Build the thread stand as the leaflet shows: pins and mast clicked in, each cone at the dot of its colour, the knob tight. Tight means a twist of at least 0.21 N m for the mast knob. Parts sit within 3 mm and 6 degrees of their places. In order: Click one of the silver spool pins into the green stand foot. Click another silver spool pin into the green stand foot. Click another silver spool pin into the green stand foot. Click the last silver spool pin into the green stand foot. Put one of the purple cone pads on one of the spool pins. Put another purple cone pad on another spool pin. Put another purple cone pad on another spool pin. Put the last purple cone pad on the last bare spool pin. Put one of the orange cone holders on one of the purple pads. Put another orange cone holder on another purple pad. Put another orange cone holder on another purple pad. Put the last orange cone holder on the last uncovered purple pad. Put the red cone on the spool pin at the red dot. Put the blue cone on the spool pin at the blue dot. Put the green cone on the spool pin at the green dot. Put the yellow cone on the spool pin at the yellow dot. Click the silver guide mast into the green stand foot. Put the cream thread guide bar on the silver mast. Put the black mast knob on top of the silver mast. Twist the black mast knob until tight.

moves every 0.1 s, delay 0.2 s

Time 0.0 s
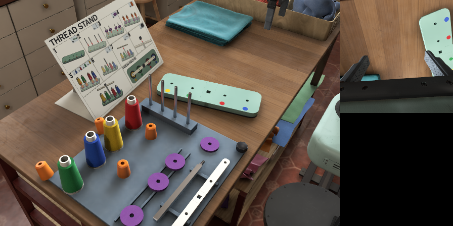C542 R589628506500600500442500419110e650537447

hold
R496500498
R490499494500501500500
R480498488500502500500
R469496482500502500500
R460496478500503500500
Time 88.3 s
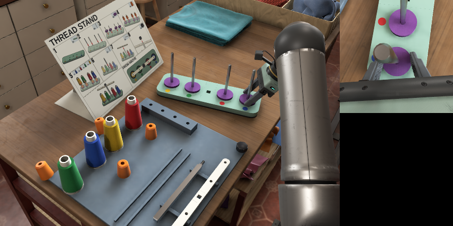C542 R568682468447585505510500600053e567586395

hold
R499500500
R499496500
R499489500
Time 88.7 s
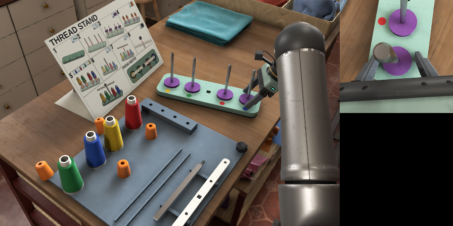C542 R568682468447585505510500600071e567586395

R500477500
R500464500
R499453499
R497447498e492477485
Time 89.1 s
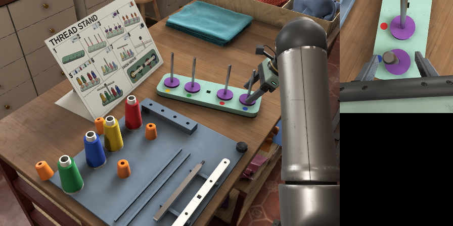C542 R568675468447585505510500600072e567583393

R493449496500499500500
R487454495
R481464491500498500500
R471476486500497500500
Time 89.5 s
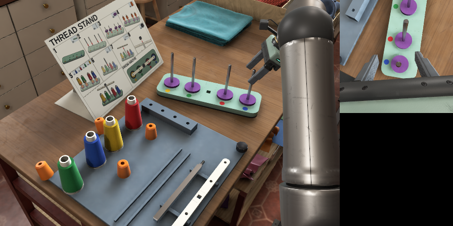C542 R566653467447585505509500600072e564573387

R462489482499496500500
R455498479499496500500
R451504477500496500500
R451507476500495500500
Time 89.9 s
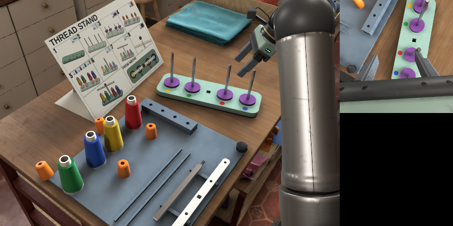C542 R552644460447585502505500600072e558564379

R452510477500495500480
R452512477500495500500
R451512476500495500500
R451512477500496500500
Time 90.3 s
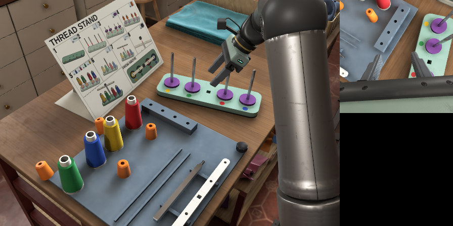C542 R531647449447585499498500600052e550558371

R452513477500496500500
R451512477500495500500
R452513477500496500500
R453514477500496500500
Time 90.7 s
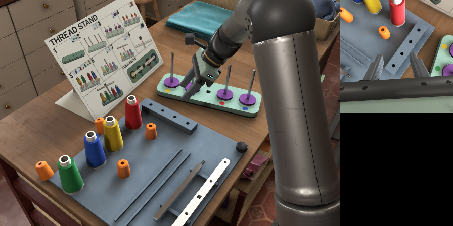C542 R509653438447585495491500600052e543556365

R460518481500496500500
R470524485500497500500
R482524491
R491519496500499500500
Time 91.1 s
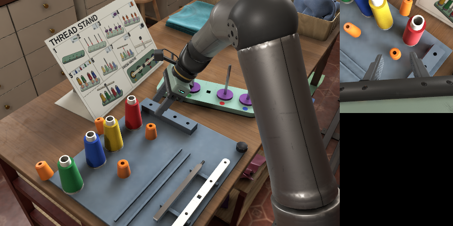C542 R491660429448585492485500599052e536556362

R497514499
hold
R500501499
hold
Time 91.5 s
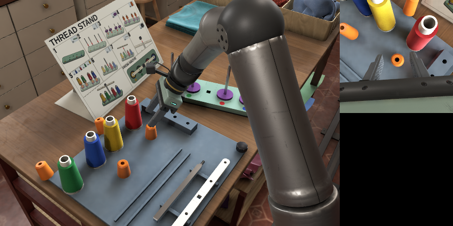C542 R487668427448585492484500599052e532559365

hold
R500505500
R500511500
R500519501
R500524501
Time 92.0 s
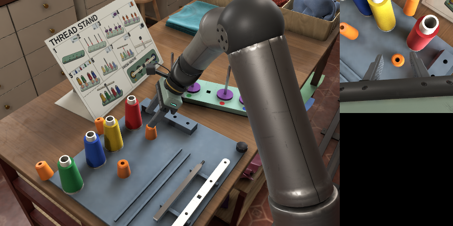C542 R487669427448585492484500599052e532560365

R500523500
R500517500
R500511500
R500507500
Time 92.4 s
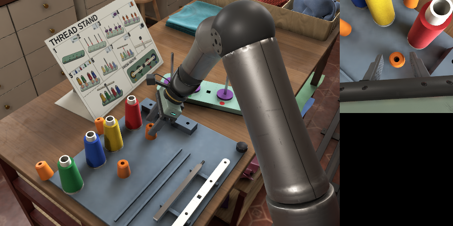C542 R487678427448585491484500599052e531564370

hold
R500502500
R500501500500500500460
R500500500500500500460
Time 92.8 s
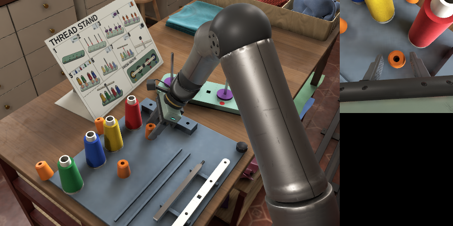C542 R487681427448585492484500599052e530566371

R500500500500500500463
R500500500
R500499500
R500494500
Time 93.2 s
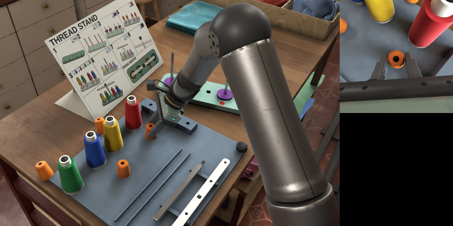C542 R487682427448585492484500599033e530566372

R500488500
R500479500
R500473500
R500477500
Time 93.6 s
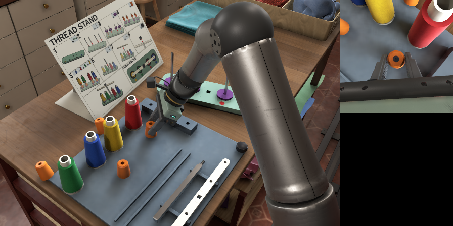C542 R487678427448585492484500599033e531564370

R500485500
R500493500
hold
hold
